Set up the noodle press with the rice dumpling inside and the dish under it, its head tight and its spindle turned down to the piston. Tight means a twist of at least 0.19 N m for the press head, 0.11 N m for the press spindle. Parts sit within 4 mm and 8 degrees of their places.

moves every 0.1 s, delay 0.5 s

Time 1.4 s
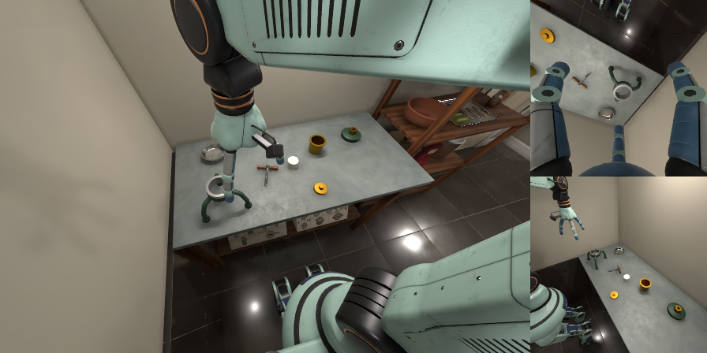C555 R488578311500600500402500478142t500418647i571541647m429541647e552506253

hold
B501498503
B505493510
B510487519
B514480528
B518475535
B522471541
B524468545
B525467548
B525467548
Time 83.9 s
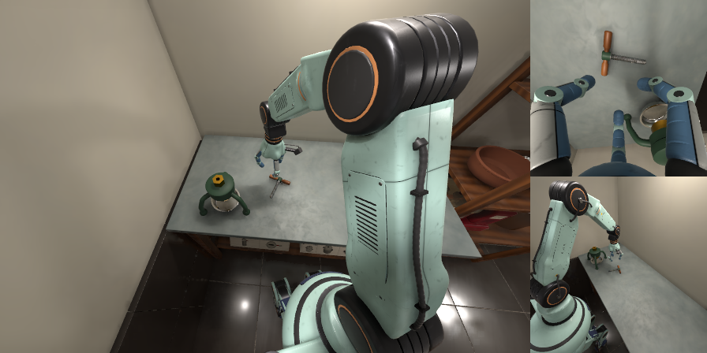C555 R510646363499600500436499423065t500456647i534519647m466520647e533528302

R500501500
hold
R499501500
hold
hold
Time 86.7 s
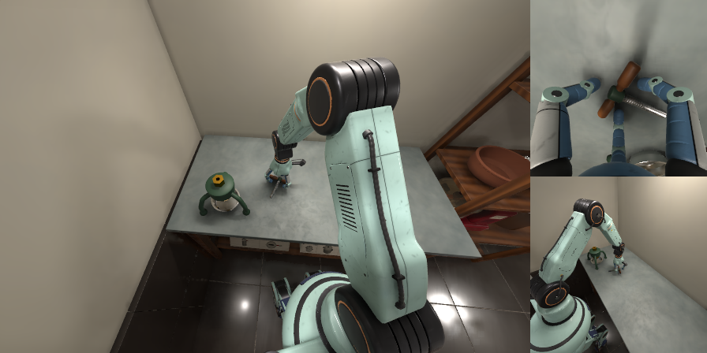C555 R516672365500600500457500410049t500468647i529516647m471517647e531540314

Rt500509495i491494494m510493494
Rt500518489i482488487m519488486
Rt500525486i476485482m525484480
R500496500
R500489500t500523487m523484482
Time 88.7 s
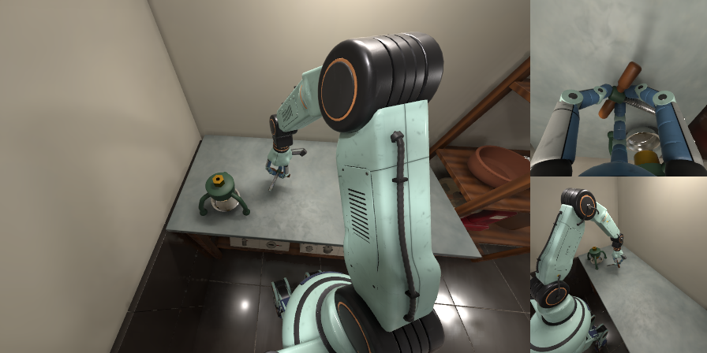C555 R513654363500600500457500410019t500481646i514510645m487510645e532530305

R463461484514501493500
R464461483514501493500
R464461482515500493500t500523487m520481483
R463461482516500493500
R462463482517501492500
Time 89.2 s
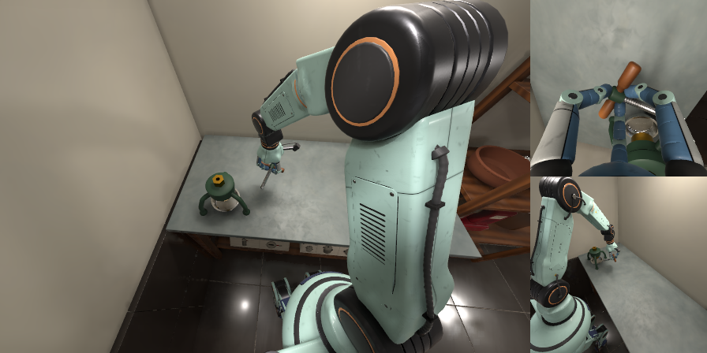C555 R501637358508598517458519411019t500481646i514510645m487510645e530520289

R461464482519501491500
R462468483522501489500i480483485
R463472483526501488500
R467481484528501487500
R473489487530500486500
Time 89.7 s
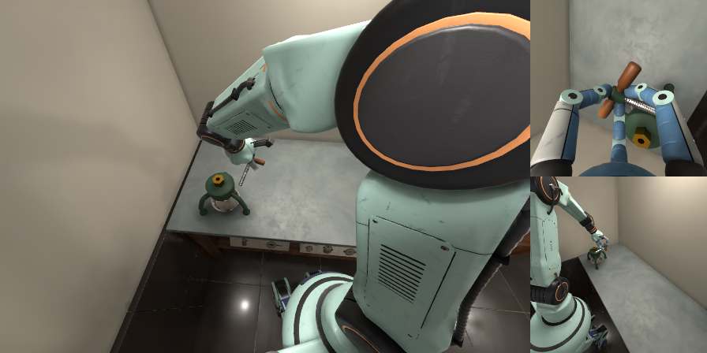C555 R482615349522587545462550422019t500481646i514510645m487509645e525515275

R478497490530500486500
R480502491529500486500
R483507492526500487500m519481484
R487513494521500489500
R492513497514501493500
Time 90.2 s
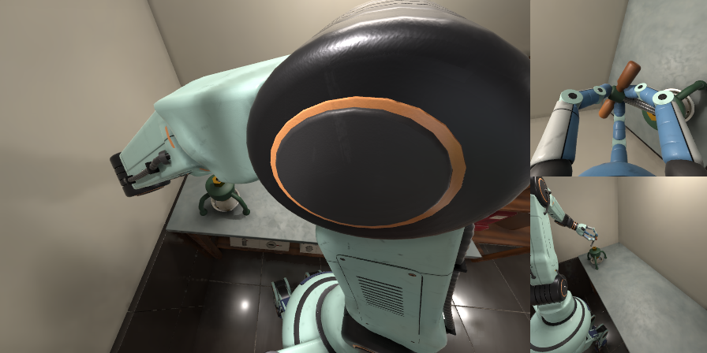C555 R464601341538549578477587457019t500481646i514509645m487509645e508520271

R497508499506500497500
R501504499
R502502499500500500500i481482486m518482485
hold
R500501501
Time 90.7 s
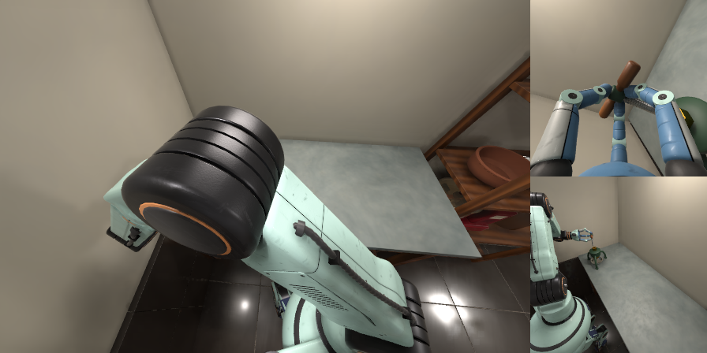C555 R456603338544504590496600497019t500481646i514509645m487509645e487537271

hold
hold
hold
R501503500501500501500
R502506501
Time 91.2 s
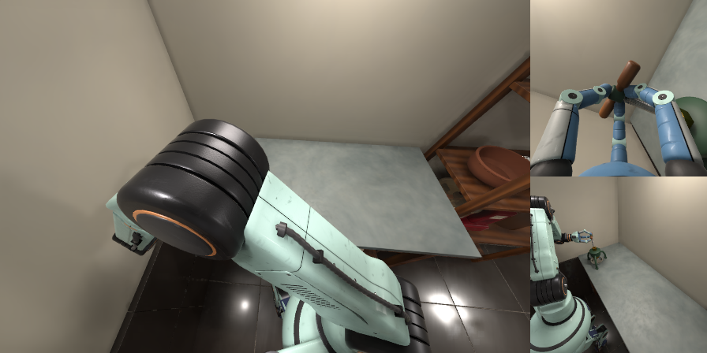C555 R456604338544503590496600498019t500481646i514509645m487509645e485538272

R501508501501500501500
R501508501
R501509501i482482486m517481486
R501510500
R500510500
R499509499
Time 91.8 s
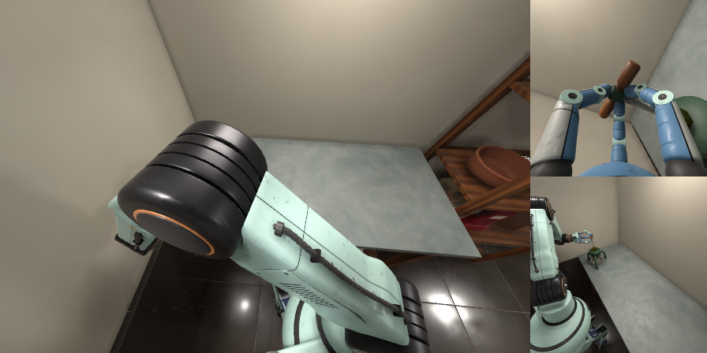C555 R456606338543503590495600499019t500481646i514509645m487509645e484539272

R500506499
R500503499
hold
hold
R500501499t500525486i483481486m516482486
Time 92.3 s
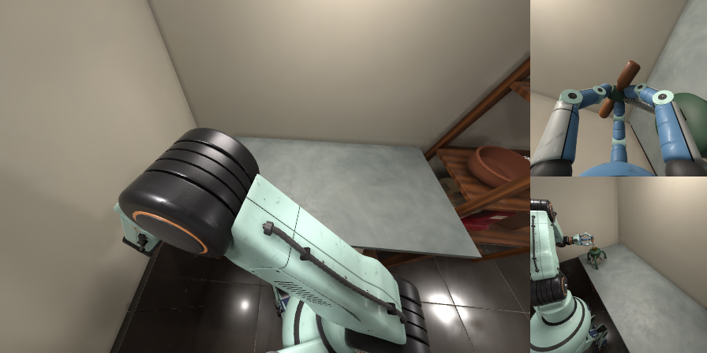C555 R456611338543502590495600500019t500481646i514509645m487509645e482542273

hold
R501501500
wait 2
Rt500514494i491491494m509491494
Rt500501500i499500500m501500500
Rt500498500i502501500m498501500
Rt500496500i504502500m497502500
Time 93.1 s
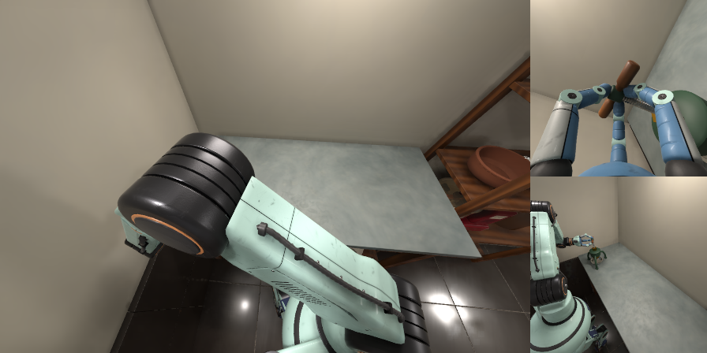C555 R456613338543502590495600500020t500479647i515509645m486509645e481543273

Rt500491499i510505500m489506500
Rt500477498i521511501m476513500
Rt500470500i529516502m469517501
Rt500466500i533519501m467519501
Rt500477500i524514500m477513500
Ri514508499
hold
Rm498501500
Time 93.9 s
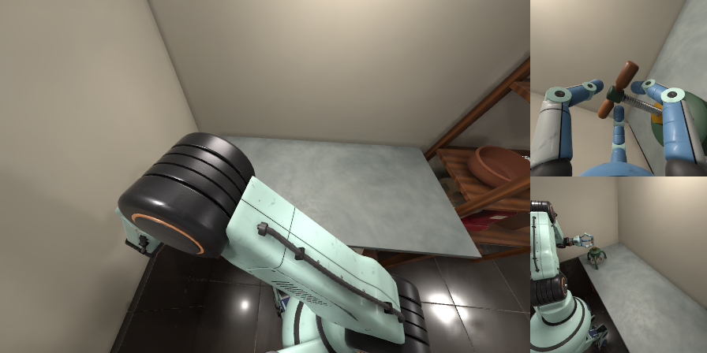C555 R456613338543502590495600500067t500455646i534520646m465521646e481543273

hold
hold
hold
hold
R498500496
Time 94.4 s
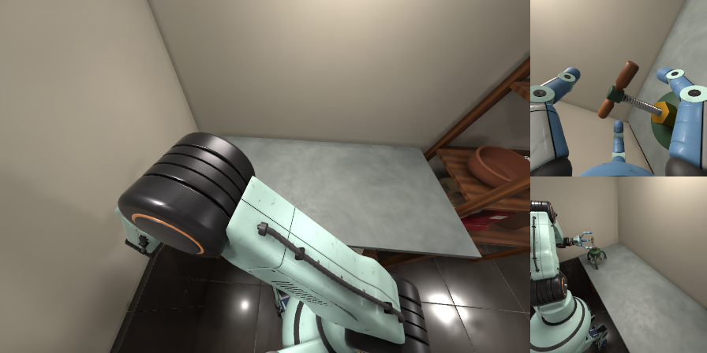C555 R456613338543502590495600500119t500433646i558533647m442534646e481543273

R495499490
R492498485494500503500
R491496483484500508500
R492493483477500511500
R494491485474500513500
R494492488472500513500
R494493489472500513500
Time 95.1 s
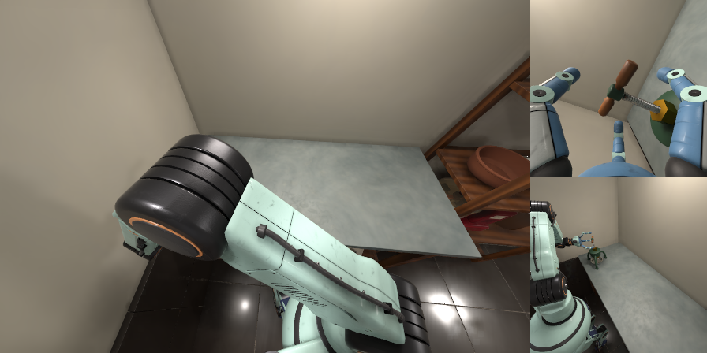C555 R455613335543503590495600499119t500432646i559534646m441534647e482542271

R494494490472501514500
R494495490471501514500
R495496490471500514500
R496498490472500514500
R496500491472500514500
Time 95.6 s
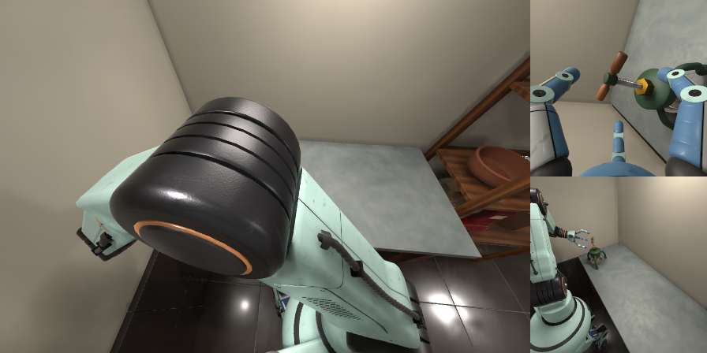C555 R451611327538550578474586456119t500432646i559534646m441534647e497526267

R495501492471500514500
R495501494473500513500
R497502495476500511500
R498501496483500508500
R500501498492500504500
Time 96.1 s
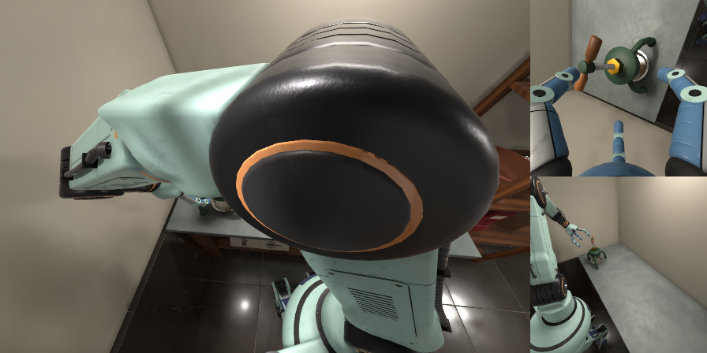C555 R447610320520589540457545422119t500432646i559534646m441534647e511518270

R500500500
R500500500499500500500
hold
R500501500
hold
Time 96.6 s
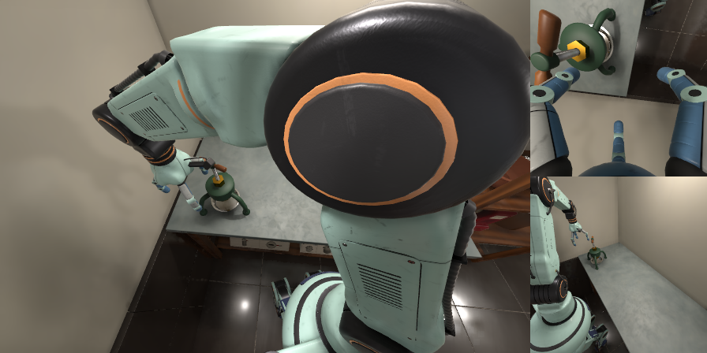C555 R445611315501600502452502412119t500432646i559534646m441534647e516518275

hold
hold
R487498515500505500500
R477497531500509500500
R487501539499511500500
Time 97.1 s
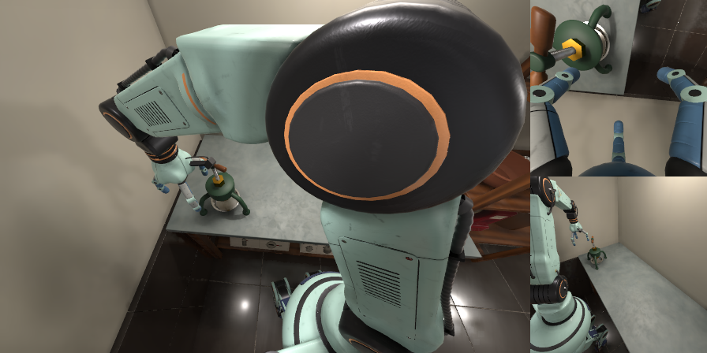C555 R444611315500600500452500412119t500432646i559534646m441534647e515518275

R504502539500511500500
R521501530501511500500
R530501517501511501500t500498500
R531501499500511501500
R526501483500511500500t500498500
R513500472500511499500
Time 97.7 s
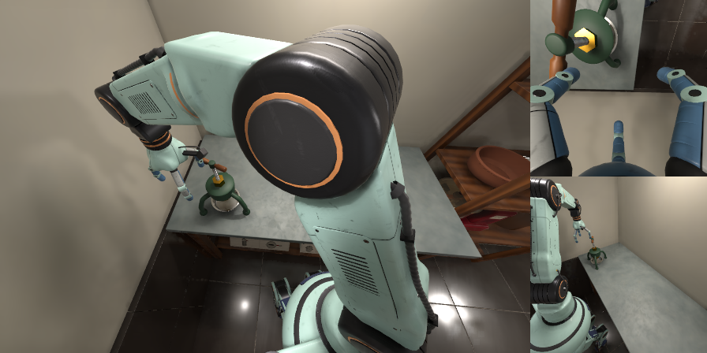C555 R439610328500600499441500419118t500434647i559534646m441534647e509525283

R497499467500511499500t500499500
R478500473500511499500
R464501485500511500500
R460501504499511500500t500502500
R463500521499511500500
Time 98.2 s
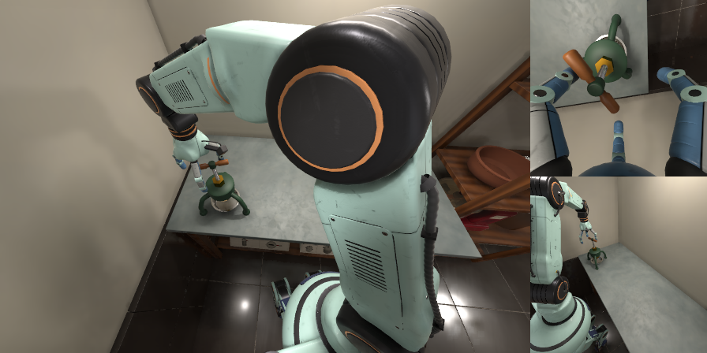C555 R453611330499600500426500433120t500431647i559534646m441534647e518519279

R475501536500511501500t500502500
R490503543500510501500t500502500
R510503542500510500500
R526501533501511500500
R534499516501511501500t500499500
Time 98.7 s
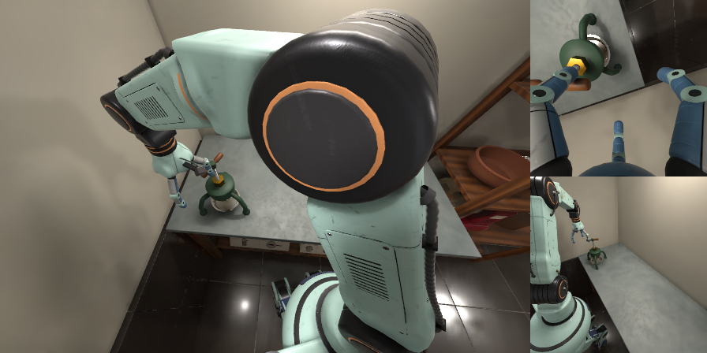C555 R438611323501600500413500450121t500431646i559534646m441534647e507525281

R534499498501511501500t500498500
R525500482500511500500
R513501471500511499500t500498500
R493500470500510499500
R477499476500511500500
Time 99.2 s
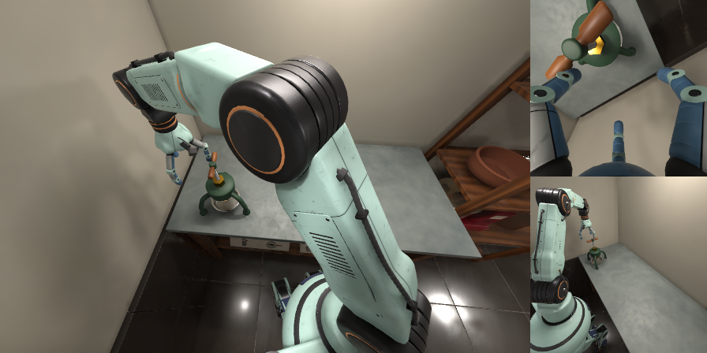C555 R441612342500600500405500469118t500434647i559534646m441534647e508529288

R465501489500511500500
R462502505499511500500
R468502524499511500500
R478501539500511500500
R497501545500511500500t500502500
